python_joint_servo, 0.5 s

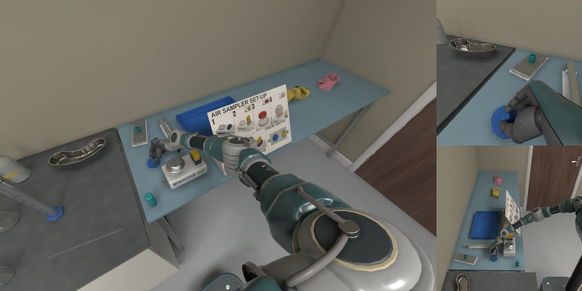R joints 56 18 -77 36 114 -26 -9, 710 -46 845, -6 57 -82, 99 10 0, 6, tips 16 30 124, 16 59 126, 6 44 67, -10 41 60, -21 40 54. Torso joints 816. Base. Camera 120 -45 1534, 55 -35 -76, -53 -85 0
arm.servo_j([0.985, 0.321, -1.349, 0.636, 1.990, -0.450, -0.159])
arm.gripper.move(0.006)
arm.move_thumb(0.016, 0.030, 0.124)
arm.move_index(0.016, 0.059, 0.126)
arm.move_middle(0.006, 0.044, 0.067)
arm.move_ring(-0.010, 0.041, 0.060)
arm.move_little(-0.021, 0.040, 0.054)
torso.move(0.816)
base.move(0.000, 0.000, 0.000)

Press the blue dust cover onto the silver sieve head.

arm.servo_j([1.114, 0.446, -1.615, 0.887, 1.913, -0.322, 0.214])
arm.gripper.move(0.000)
arm.move_thumb(0.016, 0.036, 0.123)
arm.move_index(0.017, 0.053, 0.124)
arm.move_middle(0.006, 0.044, 0.066)
arm.move_little(-0.021, 0.040, 0.053)
